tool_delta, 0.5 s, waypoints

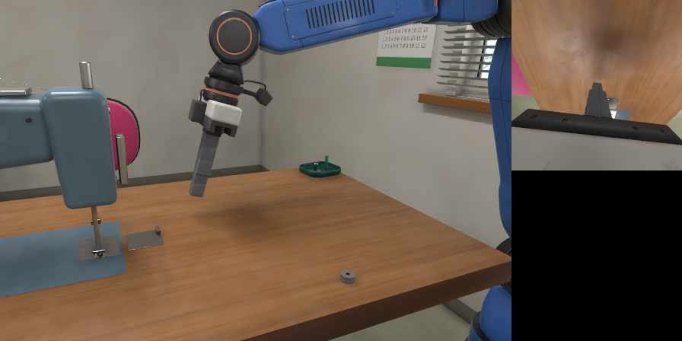R -105 241 636, -25 96 -10, 33 -1 -94, 0. Camera 299, 1 30 95, 100 -2 0

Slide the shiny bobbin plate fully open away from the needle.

R432537525499492494500
